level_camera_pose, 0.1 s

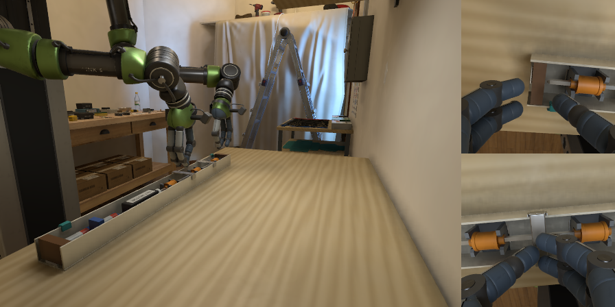R -122 171 668, 0 100 0, -37 0 -93, 0, tips 0 -8 145, 12 7 147, -12 7 147. L -31 169 897, 0 100 0, -37 0 -93, 25, tips 0 22 145, 12 -21 146, -12 -21 146. Base. Camera 246, 0 22 97, 100 0 0
R469543417500600500463500407000t500500500i500500500m500500500 L492542474500600500463500407025t500500500i500500500m500500500 B500500500

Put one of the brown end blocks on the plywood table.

Rt500507497i500493497m500493497
